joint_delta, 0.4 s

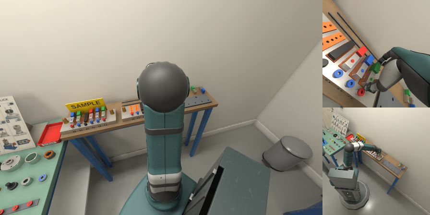R joints 49 6 122 14 -16, 388 -366 66, -10 -14 -99, 81 -59 1, 44, tips 14 6 124, 14 85 125, 7 45 63. Torso joints 544. Base. Head -53 44. Camera -10 107 600, 43 -57 -69, -80 -60 0

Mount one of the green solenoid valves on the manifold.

R500490485530500512t500490500i500511500m500499505 B500500500
